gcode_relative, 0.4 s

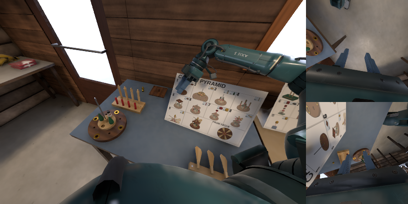R 463 -269 244, -4 55 -83, -91 33 26, 36. L 328 469 284, 0 0 -100, -20 98 0, 50. Base. Head -17 43. Camera 108 -24 548, 69 -21 -69, -29 -96 0

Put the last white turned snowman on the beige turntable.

T1 G91 G1 X-17.0 Y-91.3 Z33.3 A2.1 B5.0 C-9.0 S36.4
